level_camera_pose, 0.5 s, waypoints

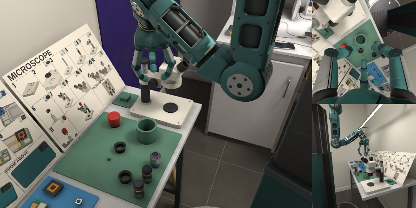R -11 419 659, 6 100 -2, 8 -2 -100, 42, tips 0 -29 152, 26 15 152, -26 15 152. Base. Camera 677, -1 63 78, 100 1 0
R497605415506600498508498400042t500500500i500500500m500500500 B500500500

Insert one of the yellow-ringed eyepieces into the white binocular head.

R488631374503600498517498401042
